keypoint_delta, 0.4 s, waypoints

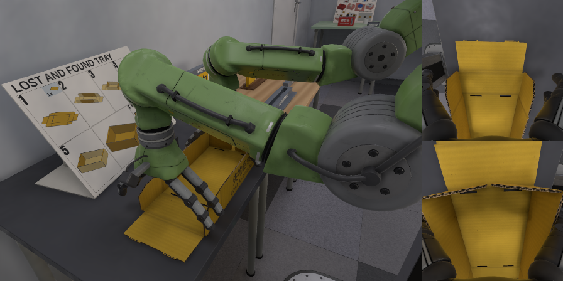R 18 383 601, -2 100 0, 87 1 -49, 126, tips 18 -100 127, 18 103 128, -18 100 130, -18 -103 128. L -100 364 390, 0 100 0, -88 0 47, 126, tips 18 101 127, 18 -102 129, -18 -102 129, -18 100 130. Base. Camera 1169, -2 49 87, 100 5 0

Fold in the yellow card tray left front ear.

R501510500506502500506497500t500499499i500497502m500501500r500504503 L469513520499499501500500502t500500499i500499499m500501500r500502499 B500500500
